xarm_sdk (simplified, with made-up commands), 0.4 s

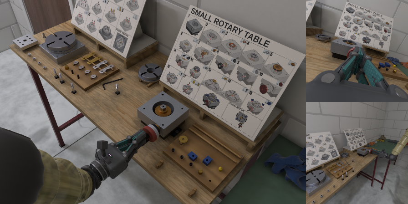R 564 -565 937, 100 -7 0, -7 -100 0, 0. Base. Camera 182 -945 1650, 53 45 -71, 65 -76 0
arm.set_servo_cartesian([563.9, -565.3, 936.7, -128.2, -89.7, -56.0])
arm.set_gripper_position(0)
base.move(0.0, 0.0, 0.0)

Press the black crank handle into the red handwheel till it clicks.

arm.set_servo_cartesian([561.7, -565.3, 938.1, -70.0, -89.8, -114.1])
base.move(0.2, 0.0, 0.1)
